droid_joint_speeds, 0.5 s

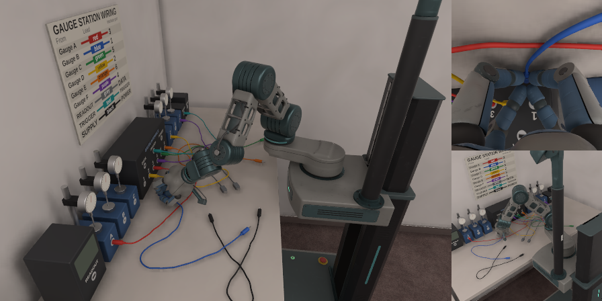R joints 17 -77 38 116 46 11 20, 610 145 883, 67 -26 -69, 71 48 51, 8, tips 0 -18 155, 17 0 155, 0 10 152, -11 0 152. Torso joints 590. Base. Camera 287 956 1566, 11 -85 -52, -99 -13 0

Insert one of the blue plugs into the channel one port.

[0.03, -0.02, -0.15, 0.06, -0.02, 0.02, -0.11, 1.00, 0.000, 0.000, 0.000, 0.000, 0.000, 0.000, 0.000, 0.001, 0.000, 0.000, 0.000, 0.001, 0.001, 0.000, 0.000, 0.000]
